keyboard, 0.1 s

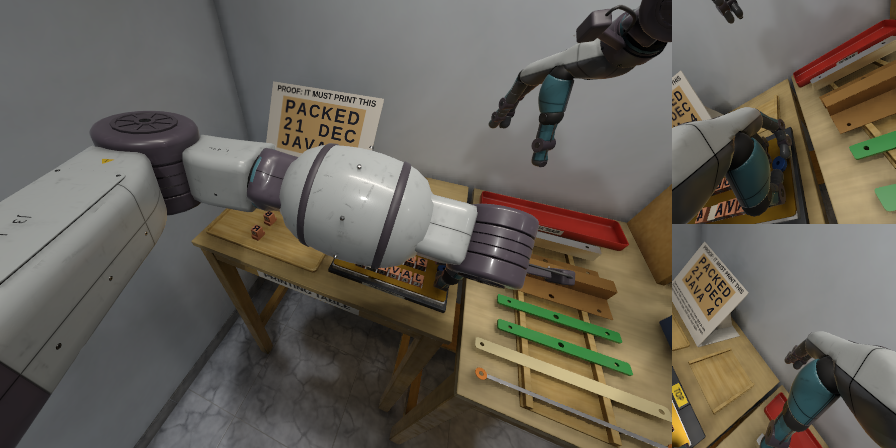R 343 235 459, 0 100 0, -5 0 100, 119, tips 21 -14 152, 30 130 154, 6 130 154. L 224 459 306, 0 100 0, -19 0 -98, 1, tips 12 -40 133, 37 -69 135, 9 -55 90. Base. Head -3 46. Camera 490, 0 72 70, 100 0 0

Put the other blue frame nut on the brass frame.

L> z3 thumb -2 2 0 index 1 -2 0
